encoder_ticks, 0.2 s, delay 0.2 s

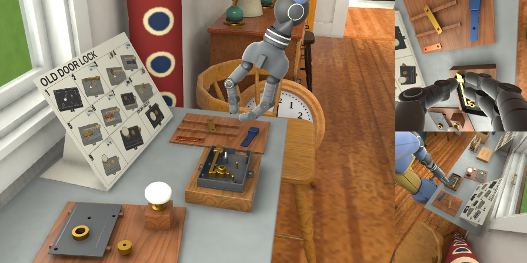R joints 130 43 -126 140 -63 -9 31, 614 -204 148, 38 3 -92, -81 50 -32, 11, tips 0 -17 177, 15 16 178, -15 15 178. Torso joints 580. Base. Camera 760 706 580, -4 -88 -47, -100 4 0
3530,2535,612,3641,1333,1941,2398,11,0,-17,177,15,16,178,-15,15,178,580,0,0,2048

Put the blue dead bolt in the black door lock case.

3540,2602,597,3673,1290,1939,1898,11,0,-18,176,15,16,178,-15,16,178,581,0,0,2048
